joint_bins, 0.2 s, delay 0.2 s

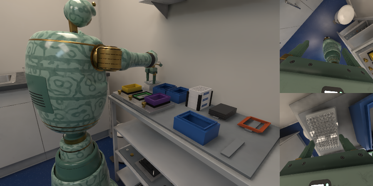R joints 91 9 -78 39 113 -111 92, 650 -144 80, 0 0 -100, -45 -89 0, 81. L joints 134 75 -109 123 147 -121 106, 380 345 218, 0 0 -100, 29 -96 0, 110. Torso joints 304. Base. Camera -432 -717 400, 80 50 -33, 53 -85 1

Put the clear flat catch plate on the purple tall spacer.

131 155 127 177 144 114 155 158 128 128 128 128 128 128 128 255 128 128 128 128
